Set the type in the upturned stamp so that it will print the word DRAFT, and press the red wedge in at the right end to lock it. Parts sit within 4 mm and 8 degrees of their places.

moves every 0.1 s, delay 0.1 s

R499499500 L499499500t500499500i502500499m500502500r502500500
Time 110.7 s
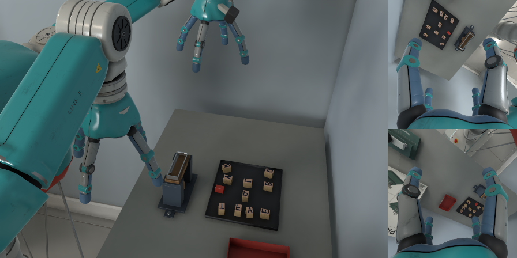C536 R470596363500600500544500590126t500427623i572500623m500572623r428500623e442573305 L509581435500600500456500410126t500573623i573500623m500427623r427500623e481561493

Lt500495500i514500492m500506501r506500501
Lt500478505i519500488m500522505r522500505
Lt500470506i520500488m500522505r522500505
Lt500472503i515500488m500523503r523500503
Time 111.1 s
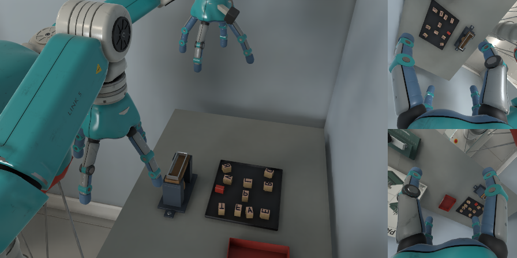C536 R470596363500600500544500590126t500427623i572500623m500572623r428500623e442573305 L509581435500600500456500410107t500560626i586500616m500439626r439500626e481561493

Lt500482500m500521501r523500501
Lt500489498i505500496m500517499r522500499
Lt500491497m500513498r522500497
Lt500491496m500509497r522500495
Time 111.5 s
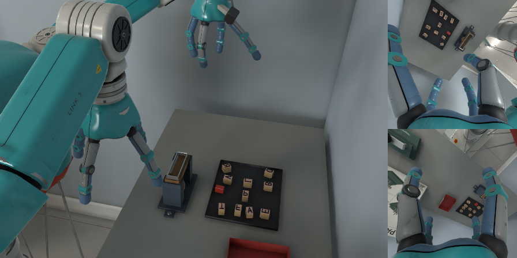C536 R470596363500600500544500590126t500427623i572500623m500572623r428500623e442573305 L509581435500600500456500410059t500535627i598500607m500463628r466500628e481561493

Lt500493496m500507497r521500493
Lt500496498m500506497r520500492
Lr519500490
Lr518500489
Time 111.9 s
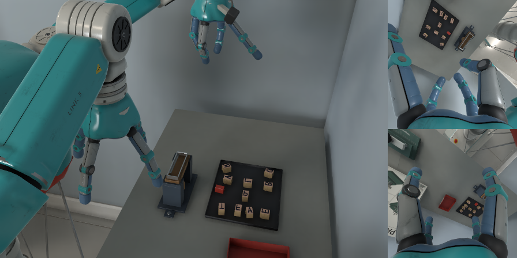C536 R470596363500600500544500590126t500427623i572500623m500572623r428500623e442573305 L509581435500600500456500410042t500527623i599500606m500472624r490500620e481561493

Lr517500488
Lr515500486
L499497501r513500486
L498496501r508500489
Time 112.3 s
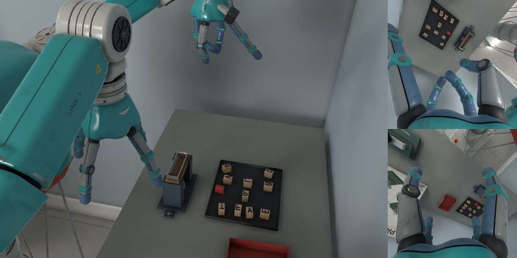C536 R470596363500600500544500590126t500427623i572500623m500572623r428500623e442573305 L509581435500600500456500410040t500527623i599500606m500473623r510500606e481561493

Lr505500491
Lr502500492
Lr501500493
Lr501500493
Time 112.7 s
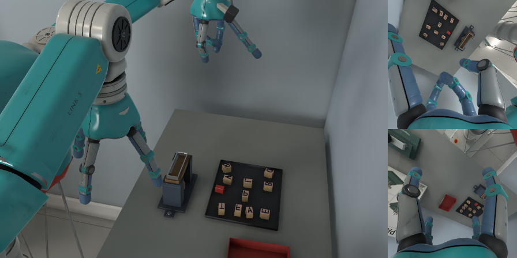C536 R470596363500600500544500590126t500427623i572500623m500572623r428500623e442573305 L509581435500600500456500410040t500527623i599500606m500473623r516500594e481561493

L500499500r500500495
L500503499500499500500r500500496
L500510496500498500500
L502520493500495500500
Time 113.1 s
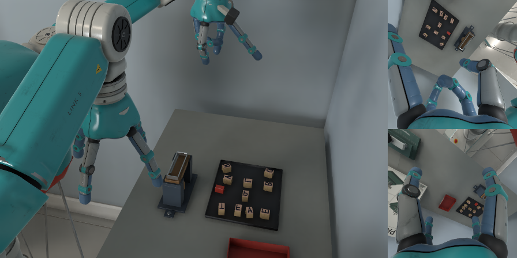C536 R470596363500600500544500590126t500427623i572500623m500572623r428500623e442573305 L509582435500600500457500409040t500527623i599500606m500473623r517500587e481561493

L504531490500494500500
L505543486500493500500
L506552482500493499500
L506555482500493499500e509515495
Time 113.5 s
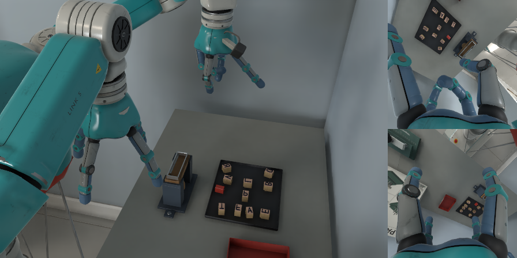C536 R470596363500600500544500590126t500427623i572500623m500572623r428500623e442573305 L511599429500600501466500406040t500527623i599500606m500473623r517500587e483565493

L507555483499493500500e510516493
L507554483499494500500
L506554484500494499500
L505555484500493499500
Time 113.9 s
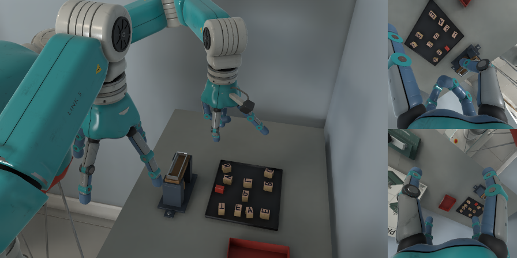C536 R470596363500600500544500590126t500427623i572500623m500572623r428500623e442573305 L514624422500600500476500403040t500527623i599500606m500473623r517500587e488573490

L504555485499493500500
L504553487499493500500
L504548490500493499500
L502539493500494499500
